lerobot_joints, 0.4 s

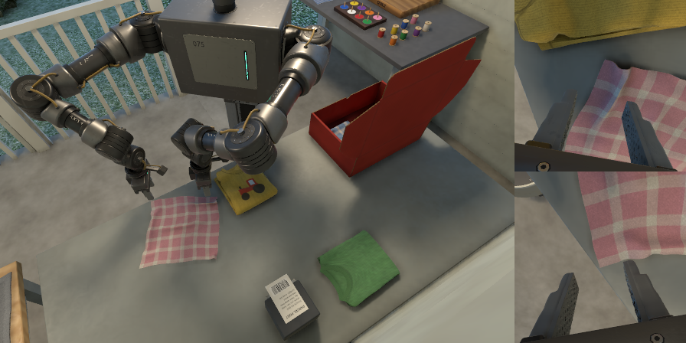R joints 89 33 -118 118 -66 -13 59, 418 -238 863, 0 -2 -100, 91 41 -1, 46. L joints 87 -9 -113 106 -67 -11 137, 358 -41 863, 1 -5 -100, 92 40 -1, 46. Torso joints 781. Base. Camera 866 322 1777, -55 -18 -82, -25 97 -5
{"right_j1.pos": 89.4, "right_j2.pos": 32.8, "right_j3.pos": -117.6, "right_j4.pos": 118.4, "right_j5.pos": -66.5, "right_j6.pos": -13.4, "right_j7.pos": 58.8, "right_grip.pos": 42, "left_j1.pos": 86.9, "left_j2.pos": -8.9, "left_j3.pos": -113.0, "left_j4.pos": 105.7, "left_j5.pos": -66.7, "left_j6.pos": -10.6, "left_j7.pos": 136.8, "left_grip.pos": 42, "t1.pos": 781.0, "forward.pos": 0.0, "left.pos": 0.0, "turn_left.pos": 0.0}

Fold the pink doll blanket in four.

{"right_j1.pos": 92.9, "right_j2.pos": 32.2, "right_j3.pos": -115.4, "right_j4.pos": 109.3, "right_j5.pos": -64.2, "right_j6.pos": -3.2, "right_j7.pos": 55.4, "right_grip.pos": 45, "left_j1.pos": 90.9, "left_j2.pos": -4.0, "left_j3.pos": -111.4, "left_j4.pos": 104.1, "left_j5.pos": -65.7, "left_j6.pos": -6.1, "left_j7.pos": 126.7, "left_grip.pos": 45, "t1.pos": 779.4, "forward.pos": 0.2, "left.pos": 0.0, "turn_left.pos": 0.0}
